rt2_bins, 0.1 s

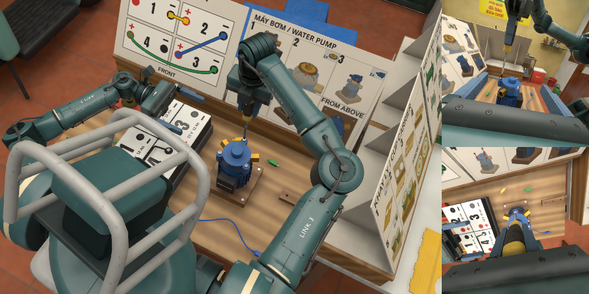R 507 -21 319, 2 0 -100, 2 -100 0, 29. L 465 129 243, 0 -100 -1, -100 0 1, 110. Base. Camera -98 -231 1163, 48 22 -85, 47 -88 3

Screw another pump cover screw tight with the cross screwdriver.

0 128 128 128 128 128 128 255 128 128 128 128 128 128 1 128 128 128
